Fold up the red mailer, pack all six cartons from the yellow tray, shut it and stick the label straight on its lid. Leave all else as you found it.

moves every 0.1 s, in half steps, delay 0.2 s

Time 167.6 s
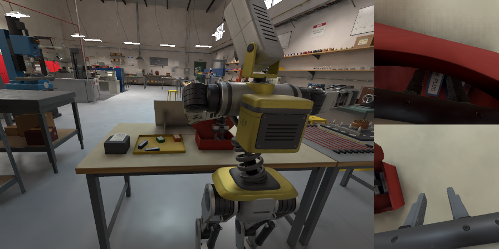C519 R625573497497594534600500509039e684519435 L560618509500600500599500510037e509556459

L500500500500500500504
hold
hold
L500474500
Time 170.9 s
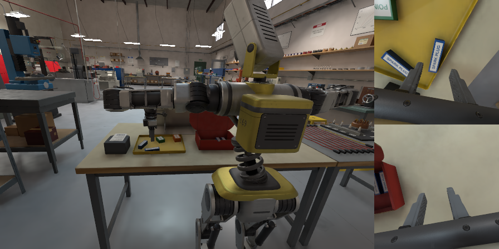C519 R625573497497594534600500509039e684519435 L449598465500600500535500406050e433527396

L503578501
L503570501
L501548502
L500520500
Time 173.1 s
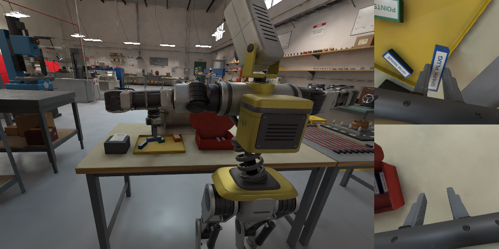C519 R625573497497594534600500509039e684519435 L453595466500600500547500412023e433529398

hold
L546496522500472500500e504514531
L594492543500442500500
L611492551500434500500
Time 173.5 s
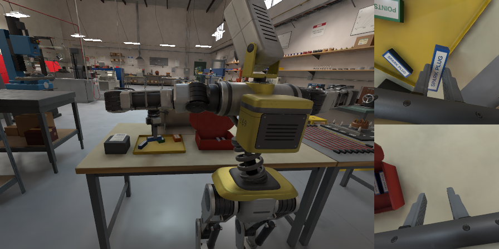C519 R625572497497594534600500509039e684519435 L457595468500600500555500416023e433530400

L609492548500434500500
L606490547500434500500
L607492549502434499500
L610494549502444499500
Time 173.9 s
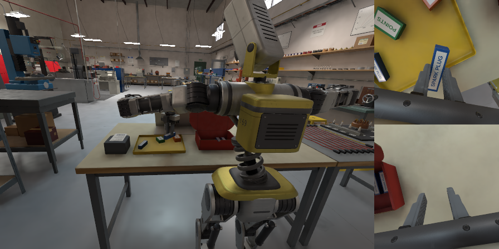C519 R625572497497594534600500509039e684519435 L481593478500600500588500453023e440541419

L612496548499458498500e566528591
L611496551500470500500e573520588
L611496551500478500500e582518583
L613498550502482499500e587512576
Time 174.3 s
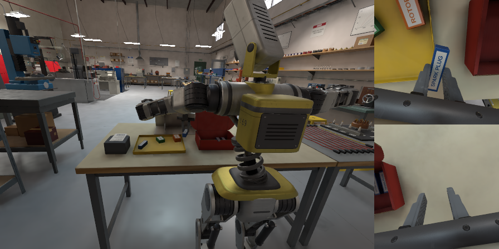C519 R625572497497594534600500509039e684519436 L506592489500600500599500486023e455547439

L613500550502482499500
L613498550502482499500
L612502548502482499500
L606518547502484499500
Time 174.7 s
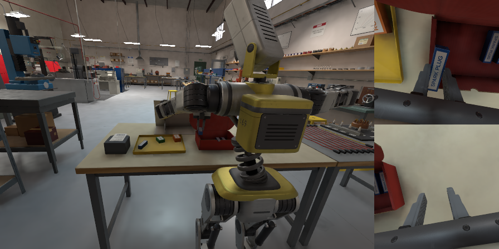C519 R625572497497594534600500509039e684519435 L534591501500600500600500502023e476549455

L591540543502486499500
L556576525502490499500
L520602508
L501588502
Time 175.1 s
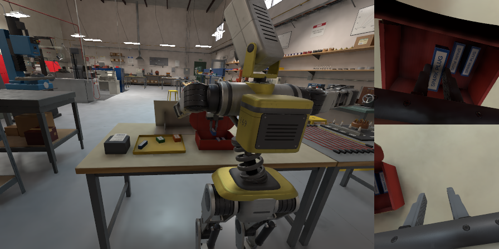C519 R625573497497594534600500509039e684519435 L550601508500600500599500511023e496551460

L496558501
L498528501
hold
hold
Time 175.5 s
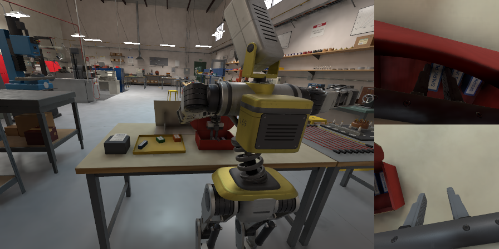C519 R625573497497594534600500509039e684519435 L551614508500600500599499511023e498557458

hold
L498500501498500501514
L500500500498500501508
hold
hold
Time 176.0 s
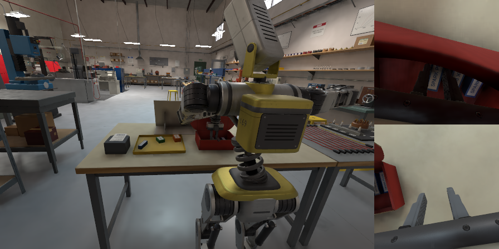C519 R625573497497594534600500509039e684519435 L550614508500600500599500511037e499557458

L499472498e490484507
L497420499e483464514
L475400495e463462510
L436424487500502500500
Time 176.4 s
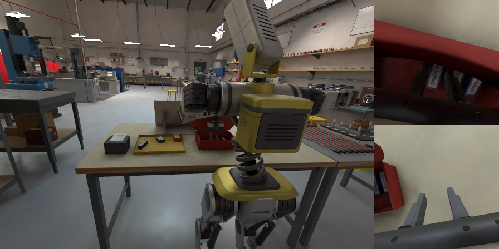C519 R625573497497594534600500509039e684519435 L550610508500600500599500511031e497553459

L402458479
L382484475
L377500474498502501500
L377504474
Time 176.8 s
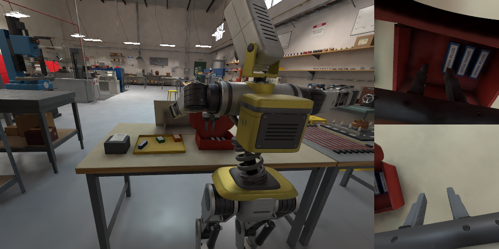C519 R625573497497594534600500509039e684519435 L535595505500600501600500510031e479550455

L378502473500502500500e411488442
L376502472500504500500
L376502472498506501500
L378502473498508501500
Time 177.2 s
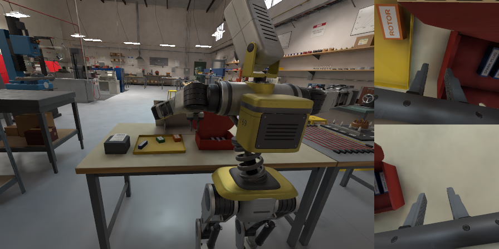C519 R625572497497594534600500509039e685519435 L504595499500600501600500507031e459548443

L380502475500510500508
L378504473500514500500
L377504474500516500500
L377504474500516500500
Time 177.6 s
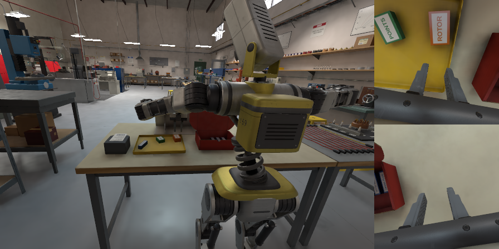C519 R625573497497594534600500509039e685519435 L480596494500600500600500501039e446544428

L377504474498516501500
L378506473498516501500
L380504475500516500500
L378504473500516500500
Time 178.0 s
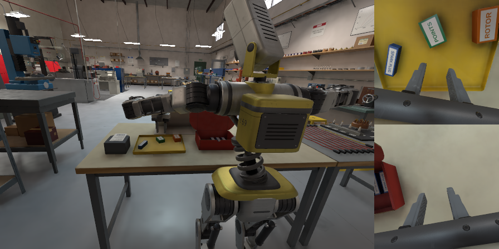C519 R625573497497594534600500509039e685519435 L449597488500600500599500487039e439539417

L406502479501512502500
L456502491501506502500
hold
L503500501
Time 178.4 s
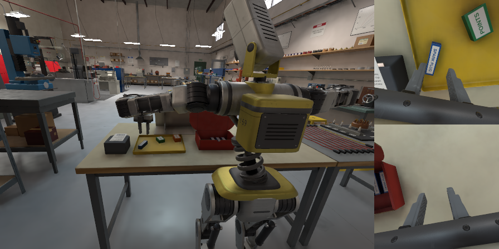C519 R625572497497594534600500509039e684519435 L430598484501600500598499479039e437537412

hold
hold
L502534496e500502500
L503566493500498500500
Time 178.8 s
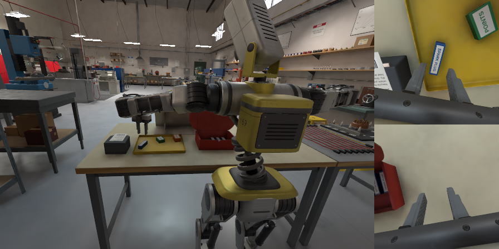C519 R625572497497594534600500509039e684519435 L430598484500600500598500478039e437537412

L503570493
L504562495
L503554498
L500544500
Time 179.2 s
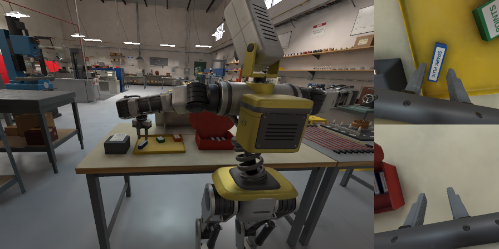C519 R625572497497594534600500509039e684519435 L431610483500600500598500479039e438541413

L499526498
hold
hold
L500500500500500500477
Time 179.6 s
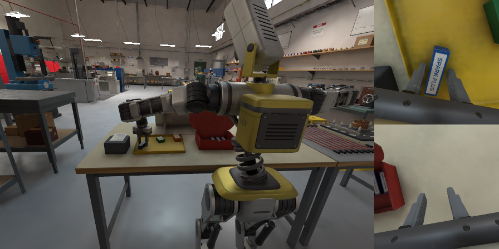C519 R625572497497594534600500509039e684519435 L431618482500600500598500479039e439543413

hold
L500500500
hold
hold
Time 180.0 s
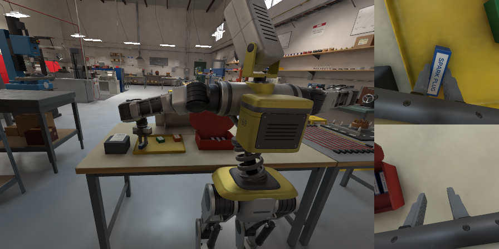C519 R625573497497594534600500509039e684519435 L431618482500600500598500479023e439543413

L500500500500500500490
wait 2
L500494500
L501462502
L506426501500498500500
L517412503500496500500
L522420504500494500500
L515452504
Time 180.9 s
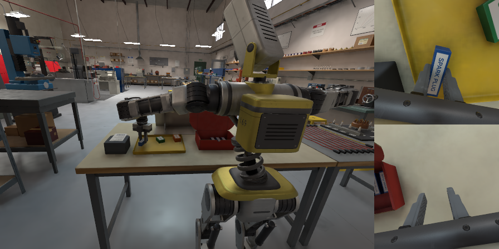C519 R625572497497594534600500509039e684519435 L433605483500600501598500481023e437538411

hold
L501500502
hold
hold
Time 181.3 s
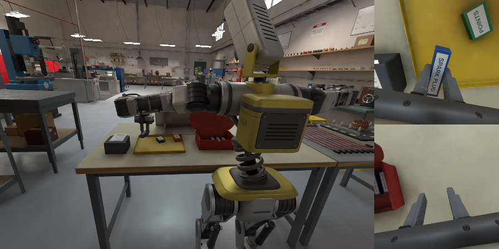C519 R625573497497594534600500509039e684519435 L435599483500600501598500482023e436537411

hold
L548498511500494500500
L598494524500488500500
L616494526498486501500e515514540
L616494526499486498500e517512544
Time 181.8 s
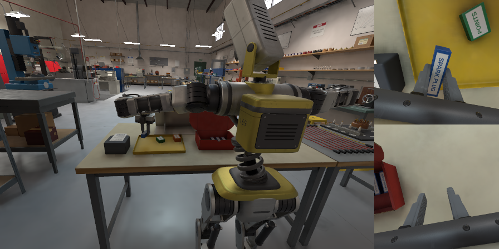C519 R625572497497594534600500509039e684519435 L442598485500600501599500485023e438538414

L613492525499486498500e523518549
L614492527500486500500
L614494527500486500500
L613494525500486500500
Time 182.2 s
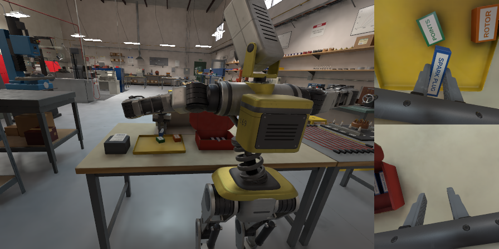C519 R625573497497594534600500509039e684519435 L467597490500600500600500496023e443542424

L613496525500488500500
L614496527502490499500
L614496527
L613498525499498498500
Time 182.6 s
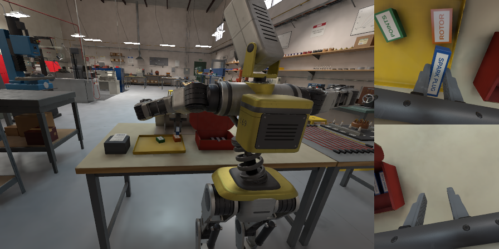C519 R625572497497594534600500509039e684519435 L493596496500600500600500506023e454548438

L613498525499498498500e574506561
L613498528e578502556
L614498527502498499500e585502551
L613500525e590500548
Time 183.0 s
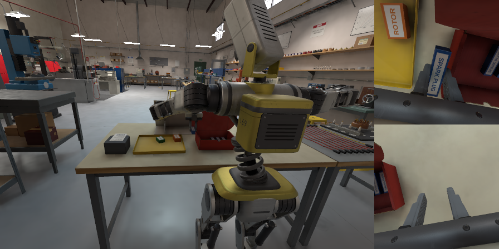C519 R625572497497594534600500509039e684519436 L521595502500600500600500509023e471550451

L612504526501498502500e595496542
L605512524
L572548514502498499500
L533582507
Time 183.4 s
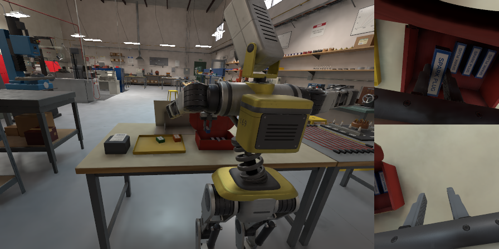C519 R625573497497594534600500509039e684519435 L546597507499600499599501510023e492549460

L508578504
L501552502
L499524498
L499508498
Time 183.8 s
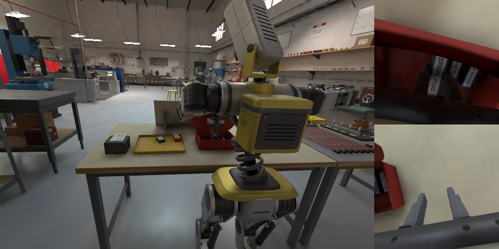C519 R625572497497594534600500509039e684519435 L551610508500600500599500511023e498555459

hold
hold
L498500501500500500514
L498500501500500500508
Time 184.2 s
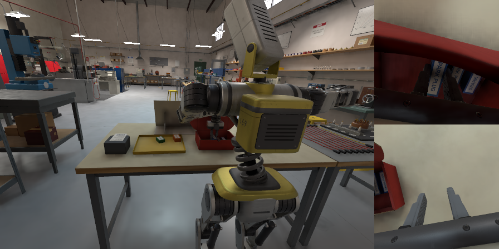C519 R625573497497594534600500509039e684519435 L551612508500600500599500511023e498556458

hold
hold
L499492498
L497446499
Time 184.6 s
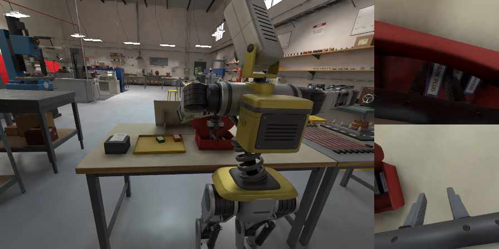C519 R625573497497594534600500509039e684519435 L550612508500600500599500511031e498556458

L487404499
L446416495e445466503
L404456490498498501500e415480485
L378484487
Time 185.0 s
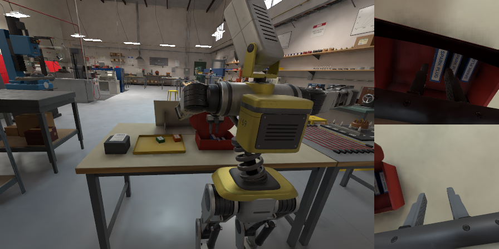C519 R625573497497594534600500509039e685519435 L545597508500600501599500511031e491550460

L375496485500498500500
L376502487500496500500
L376502487
L374502488498498501500
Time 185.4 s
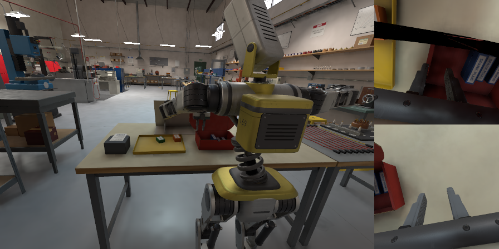C519 R625573497497594534600500509039e685519435 L518595505500600501599500513031e470550451

L377504496498494501540
L389508528500480500500
L408514557500470500500
L448510544498478501500
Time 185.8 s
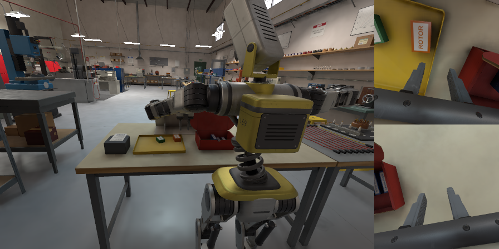C519 R625572497497594534600500509039e685519435 L489597508500600500597500524071e458548443

L485504517
L499500503e498492501
hold
hold
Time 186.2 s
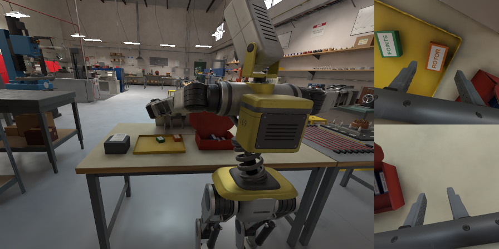C519 R625572497497594534600500509039e684519435 L485598512500600500595500530071e460546445

hold
hold
L500540500
L499580498500498500500
L499582496
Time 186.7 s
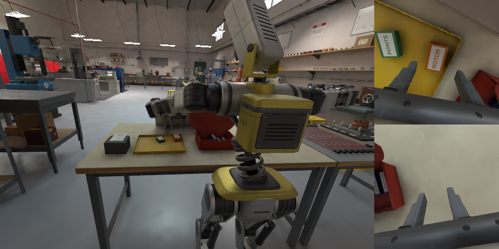C519 R625572497497594534600500509039e684519435 L485598513500600500595500530071e460547445

L499558498
L500530500
hold
L500500500
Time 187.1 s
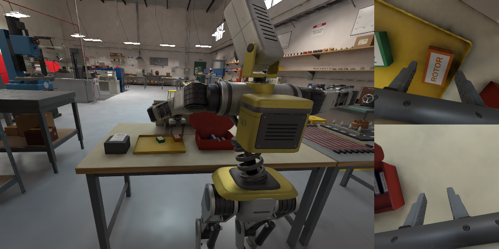C519 R625572497497594534600500509039e684519435 L484614512500600500595500531071e462552444

L500500500502500499466
hold
L500500500500500500500
hold
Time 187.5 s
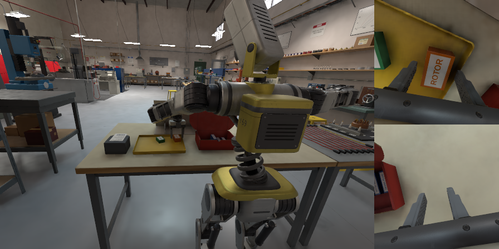C519 R625573497497594534600500509039e684519435 L484614512500600500595500531056e462552443

hold
L500500500500500500492
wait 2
L500494500
L503462501
L506426501
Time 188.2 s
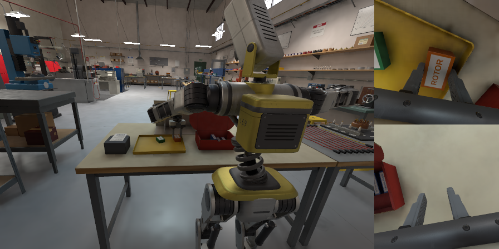C519 R625573497497594534600500509039e684519435 L484614512500600500595500531043e462552443

L515412497500502500500
L522420497498504501500
L516452499
hold
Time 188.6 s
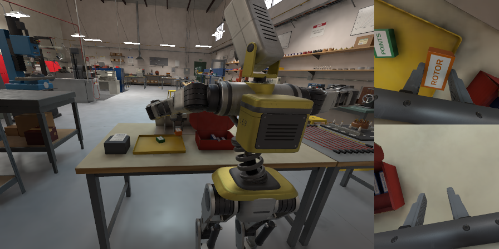C519 R625572497497594534600500509039e684519435 L488595512500600501596500529043e460547445

L500500500
hold
L506496494500504500500
L534486468500516500500e486494490
L568478447500528500500
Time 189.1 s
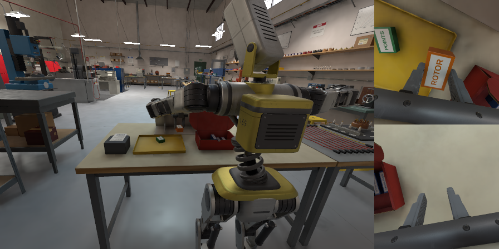C519 R625573497497594534600500509039e684519435 L489595511500600500596500528043e460546445

L598484466500522500500
L618494496499510498500
L626498512499504498500
L624502513500504500500
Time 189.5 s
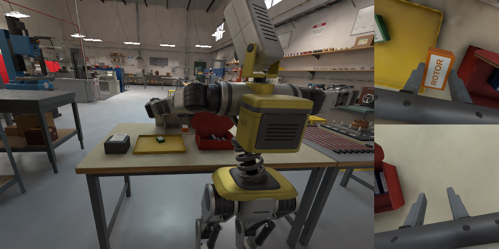C519 R625572497497594534600500509039e684519435 L505592504500600500599500514043e464547448

L617516513500504500500
L602538511
L563576508502502499500
L524602503e523536492
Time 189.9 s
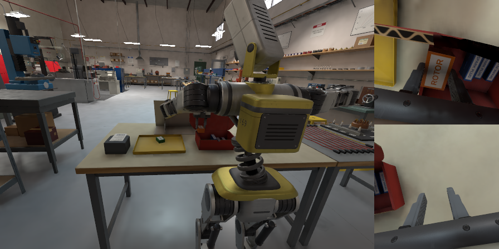C519 R625572497497594534600500509039e684519435 L531594507500600499599500511043e483550457

L503588501e509528489
L497556499
L499526498
hold
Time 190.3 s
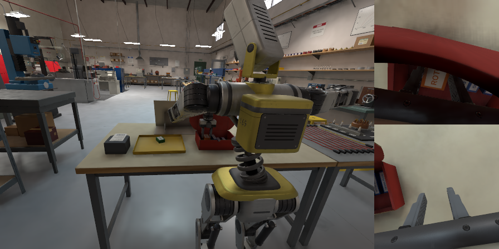C519 R625572497497594534600500509039e684519435 L537613507500600500599500511043e487556455

hold
L500500500500500500514
L500500500500500500508
L500492500
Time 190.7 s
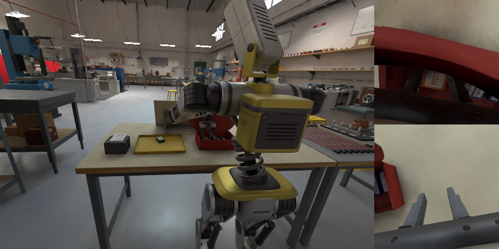C519 R625573497497594534600500509039e684519435 L537614507500600500599500510048e487557455

L500446500
L490402499
L453408495500498500500
L414442490498496501500
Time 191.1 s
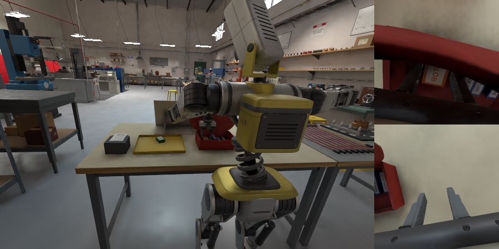C519 R625573497497594534600500509039e684519435 L537606507500600501599500510051e485553456

L388474488498496501500
L378494487500496500500e415486456
L375502485499494498500
L373504486498492501500
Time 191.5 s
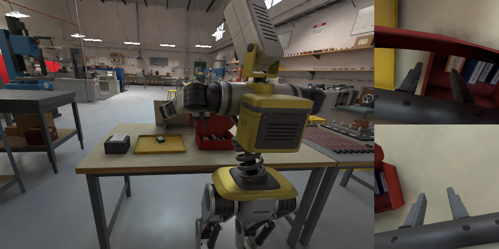C519 R625573497497594534600500509039e684519435 L517595505500600500599500513051e468549450

L374504491498486501500
L375504497500478500520
L375506500500470500500
L373508501500464500500
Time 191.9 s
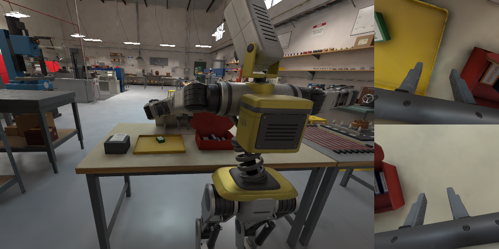C519 R625572497497594534600500509039e685519435 L486596503500600500597500524053e454547439

L372506504500462500500
L382506504501464502500e482484483
L429504502501478502500
hold
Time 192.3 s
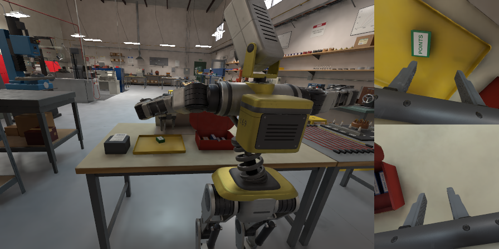C519 R625572497497594534600500509039e685519435 L461597504501600500588499547071e448544433

L498500501
hold
L500506500
L503534501500498500500
